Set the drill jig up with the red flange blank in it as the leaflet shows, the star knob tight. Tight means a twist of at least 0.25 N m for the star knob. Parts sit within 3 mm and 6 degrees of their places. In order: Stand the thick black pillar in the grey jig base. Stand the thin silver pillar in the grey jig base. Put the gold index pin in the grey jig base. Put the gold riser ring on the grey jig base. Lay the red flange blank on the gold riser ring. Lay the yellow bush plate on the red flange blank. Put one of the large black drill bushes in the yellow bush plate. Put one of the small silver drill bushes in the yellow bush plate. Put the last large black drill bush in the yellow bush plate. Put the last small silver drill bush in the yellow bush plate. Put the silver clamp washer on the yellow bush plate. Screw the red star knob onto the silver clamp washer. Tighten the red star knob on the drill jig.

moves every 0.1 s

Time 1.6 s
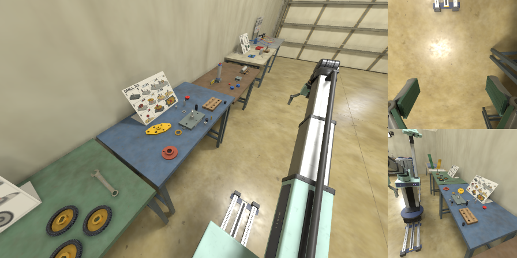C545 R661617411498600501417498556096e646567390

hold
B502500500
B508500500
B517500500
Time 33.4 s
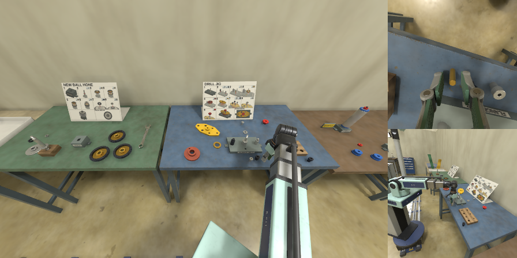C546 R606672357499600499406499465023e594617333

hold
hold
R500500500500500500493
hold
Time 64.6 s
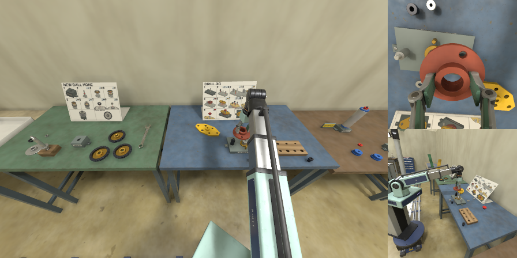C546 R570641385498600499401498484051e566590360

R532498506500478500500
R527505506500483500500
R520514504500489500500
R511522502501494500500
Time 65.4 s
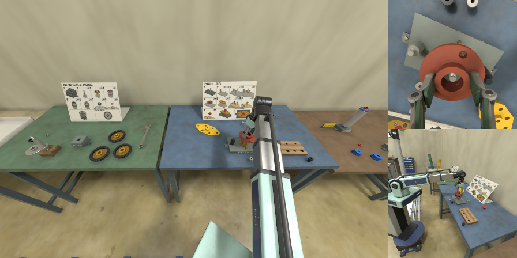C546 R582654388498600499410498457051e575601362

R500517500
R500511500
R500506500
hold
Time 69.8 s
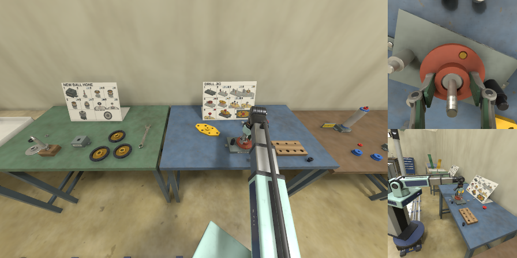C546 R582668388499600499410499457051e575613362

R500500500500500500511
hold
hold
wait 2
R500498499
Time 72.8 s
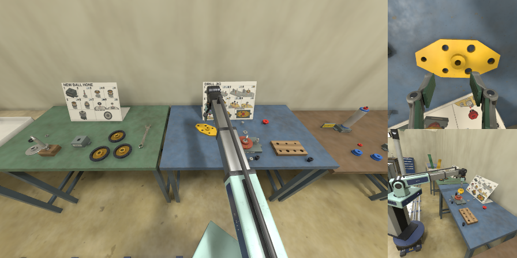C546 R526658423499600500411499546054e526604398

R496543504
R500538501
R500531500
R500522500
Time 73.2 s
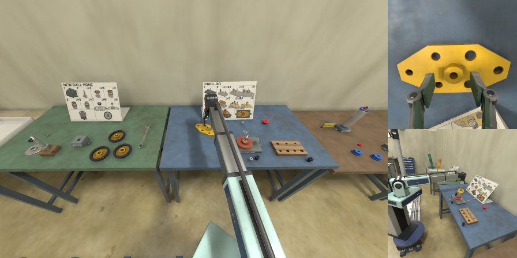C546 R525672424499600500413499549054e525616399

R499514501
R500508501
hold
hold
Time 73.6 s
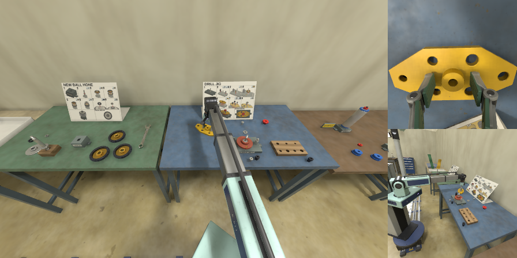C546 R525676424498600500413498549054e525620399

hold
R500499500500500500492
R499498499500500500485
hold
hold
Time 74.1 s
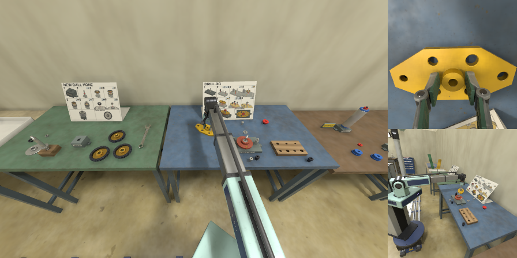C546 R525676424498600500413498549039e525619399

hold
R500500500500500500492
hold
hold
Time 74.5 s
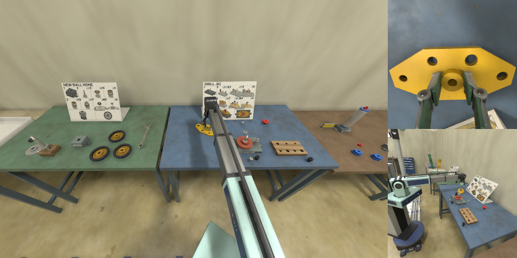C546 R525675424498600501413498549034e525619399

R500500500500500500490
R500500500500500500490
R500500500500500500490
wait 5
R500497500
R500494500
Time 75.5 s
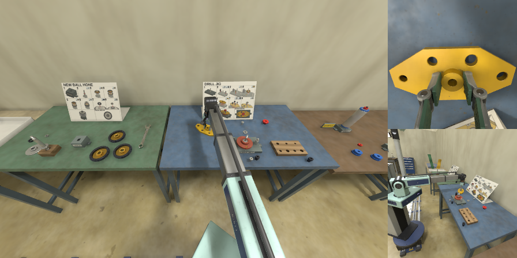C546 R525675424498600500413498549034e525619399

R500488500
R499481500
R499473500
R499466501
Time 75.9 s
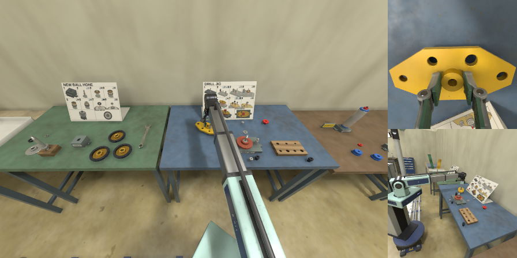C546 R524669424498600500413498549034e525615399

R499460500500499500500
R500457500500498500500
R501456499500495500500
R504457497500493500500
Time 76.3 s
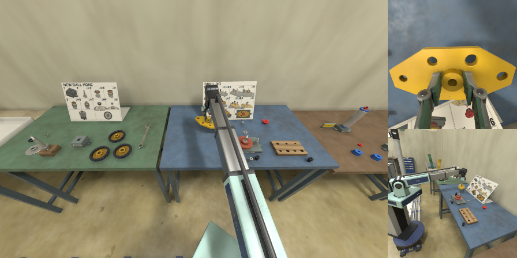C546 R524654424498600500411498545034e525602399

R510460493500492500500
R516464490500492500500
R522469485500491500500
R527475483500491500500
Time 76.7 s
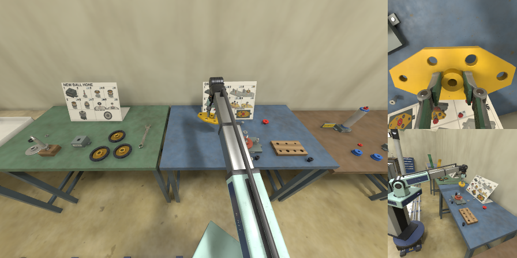C546 R530642421498600500407498536034e529591397

R531483480500491500500
R534490478500491500500
R536494477500491500500
R536496476500491500500
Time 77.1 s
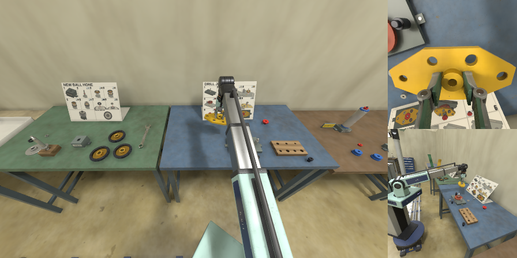C546 R542639413498600500403498525034e539587389

R536497476500492500500
R536499477500492500500
R536499477500492500500
R536500477500491499500
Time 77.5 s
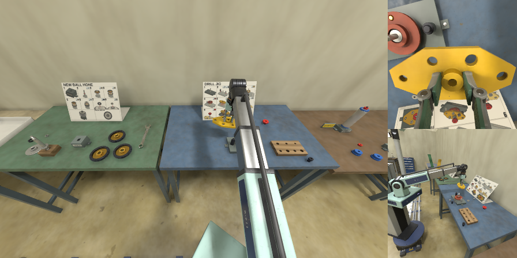C546 R555639405497600500401498515034e550587381

R536500477500491499500
R536499478500491499500
R536499478500491500500
R536498478500492500500
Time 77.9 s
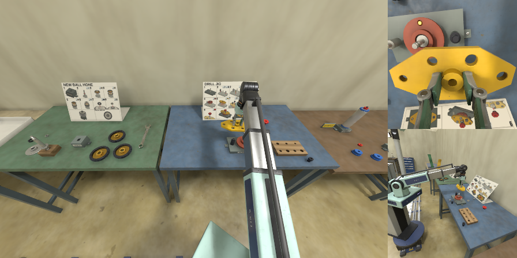C546 R567639398498600500400498504034e561588373

R536498477500493500500
R535499476500495500500
R532502478
R527506481
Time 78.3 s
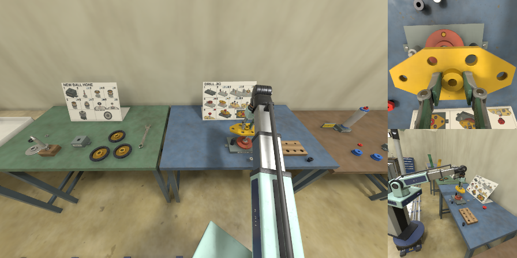C546 R579640390498600500400498498034e572588365

R518512487
R510515493
R504514498
R501510500
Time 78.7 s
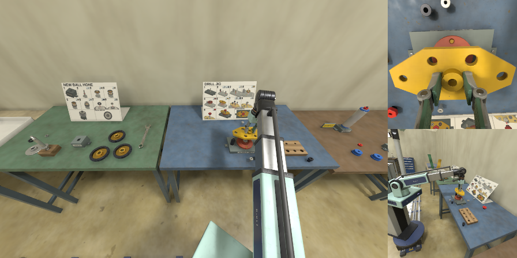C546 R583645387498600500400498498034e576593362

hold
hold
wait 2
R499500500
R499501499500500499500
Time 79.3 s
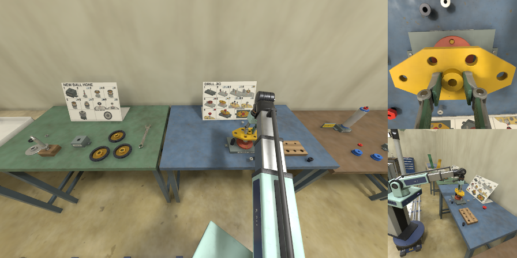C546 R583646387498600500400498498034e576594362

R499503499
R499503499
R500504499
R500504500
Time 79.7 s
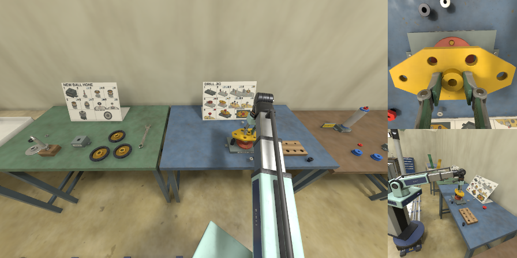C546 R583648387499600500400499498034e575596362

R500503500
R500503500
R500503500
R500504499
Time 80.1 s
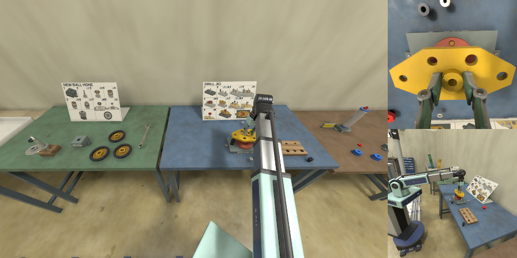C546 R583649387499600500400499498034e575597362

R500504499
R500504499
R499505500
R499505500
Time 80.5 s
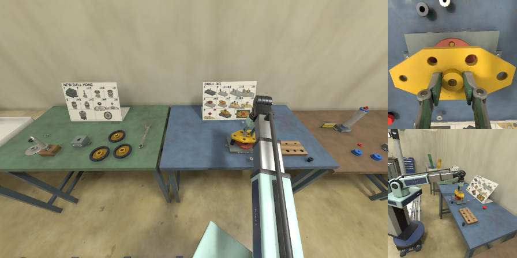C546 R583652387499600500400499498034e575599362

R499505500
R500505500
R500505499
R500505499
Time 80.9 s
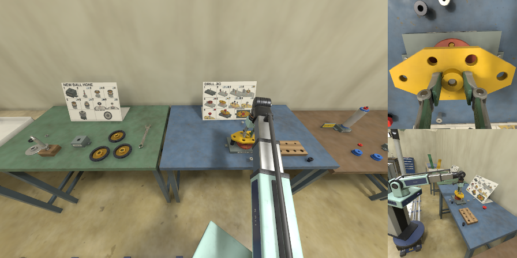C546 R583654387499600500400499498034e575601362

R500505499
R500504500
R500503500
hold
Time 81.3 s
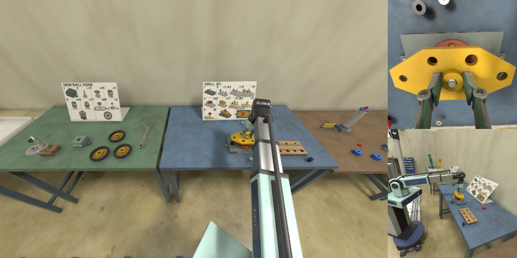C546 R583656387499600500400499498034e575603362

hold
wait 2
R500499500500499500500
hold
R500500500
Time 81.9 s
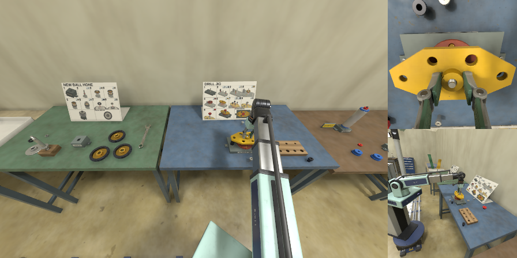C546 R583656387499600500400499497034e575603362

R501501500
R501503500
R500503500
R500503500
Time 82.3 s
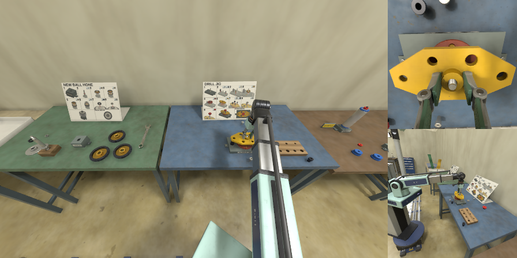C546 R583657387498600500400498497034e575604362

R500503499
R500503499
R500503499
R500503500
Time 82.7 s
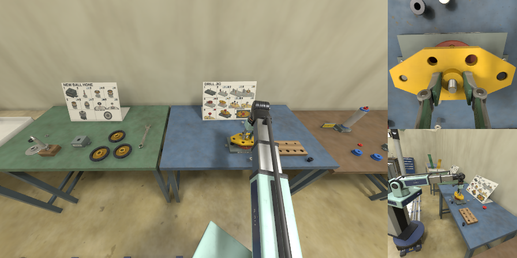C546 R583659387499600500400499497034e575605361

R500503500
hold
R500501499
hold
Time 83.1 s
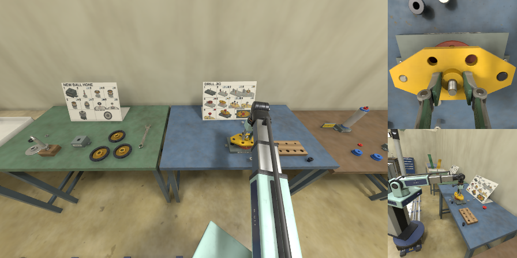C546 R583660387499600500400499497034e575606362

R500501499
hold
R500501500
R500501500
hold
R500502500
hold
R500503500
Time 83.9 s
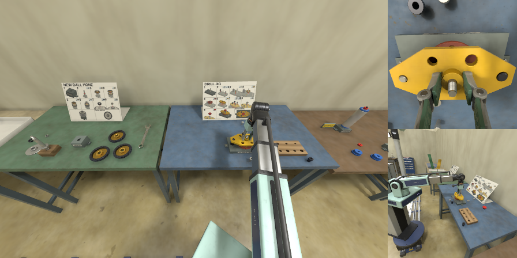C546 R583660387498600500400498497034e575607362

hold
R500499500
hold
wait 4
R500499500500500500514
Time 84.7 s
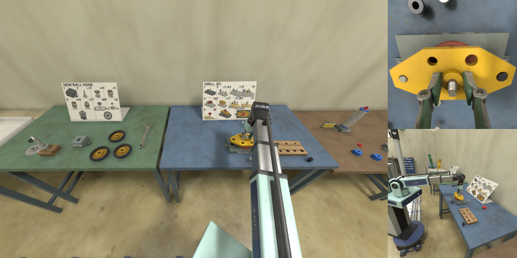C546 R583660387498600500400498497034e575607362

R500500500500500500510
hold
hold
hold
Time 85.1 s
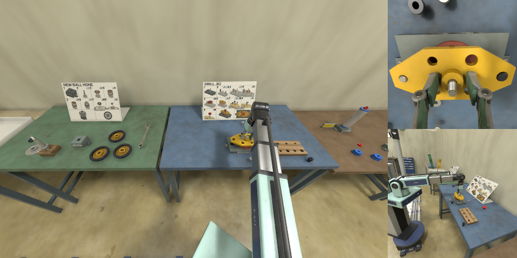C546 R583660387498600500400498497044e575607362

hold
R500498500
R500494500
R500488500
R499483499
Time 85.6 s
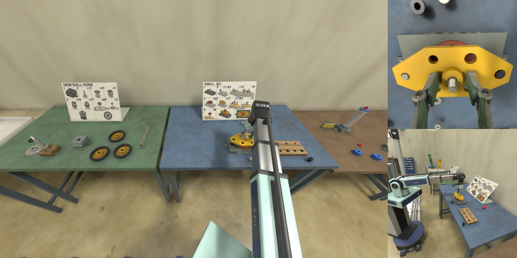C546 R583658387498600500400498497044e575605362

R500477499
R501473496500501500500
R507477486500506500500
R513485475500513500500
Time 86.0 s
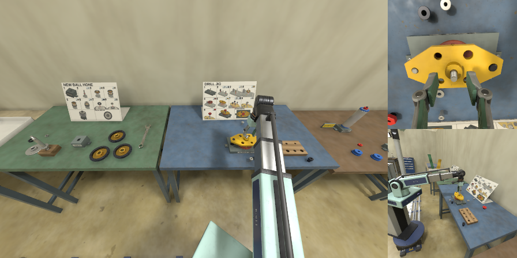C546 R584649384499600500400499501044e576598360

R517495466500518500500
R520503463500520500500
R520506462500521500500
R520508463500521500500
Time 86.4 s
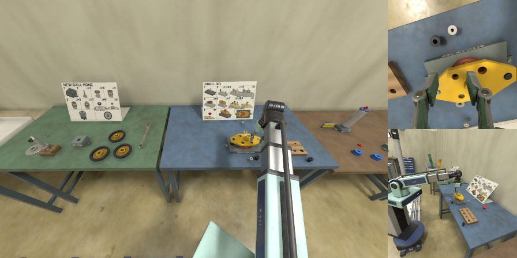C546 R590650373498600500403498522044e581598348

R519513466500521500500
R518520470500521500500
R512529479499521500500
R507535487499519500500
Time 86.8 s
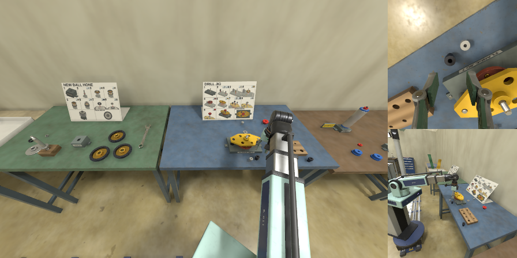C546 R596658360498600501413498549044e585604338

R503538495500513500500
R501537498
R500531499
R500525500
